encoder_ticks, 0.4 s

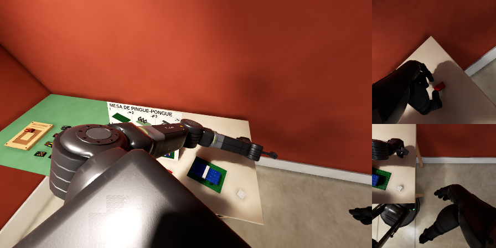R joints 67 79 -65 111 -80 84 -143, 333 -330 309, -57 29 -77, 81 8 -58, 96, tips 15 -12 123, 21 106 124, 4 106 125, -13 107 122, -28 104 102. L joints 51 2 -84 58 13 -73 96, 533 8 22, 3 2 -100, -91 -41 -3, 12, tips 17 -27 106, 17 -66 108, 6 -43 74, -10 -40 66, -21 -39 59. Torso joints 397. Base. Head 40 52. Camera 49 45 722, 47 40 -79, 64 -77 0
2811,2952,1312,3308,1138,3004,418,96,15,-12,123,21,106,124,4,106,125,-13,107,122,-28,104,102,2625,2073,1092,2711,2194,1214,3136,12,17,-27,106,17,-66,108,6,-43,74,-10,-40,66,-21,-39,59,397,0,0,2048,2502,2640

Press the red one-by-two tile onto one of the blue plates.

2811,2951,1312,3308,1138,3004,418,96,15,-12,123,21,106,124,4,106,125,-13,107,122,-28,104,102,2618,2064,1091,2683,2189,1234,3136,5,18,-34,105,19,-60,106,6,-43,73,-10,-40,64,-21,-39,58,397,0,0,2048,2502,2640
